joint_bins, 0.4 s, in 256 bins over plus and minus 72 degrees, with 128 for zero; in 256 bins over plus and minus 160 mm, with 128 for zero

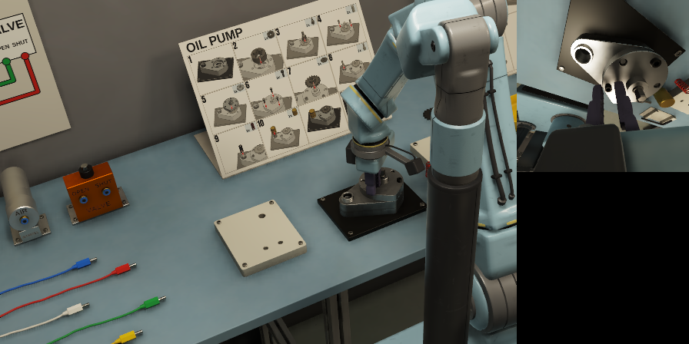R joints 7 15 9 131 -14 40 -45, 415 6 73, -1 0 -100, 64 -77 0, 16. Torso joints 437. Camera -518 540 972, 75 -25 -61, -40 -91 -12

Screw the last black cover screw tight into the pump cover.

145 128 145 130 120 127 53 56 128
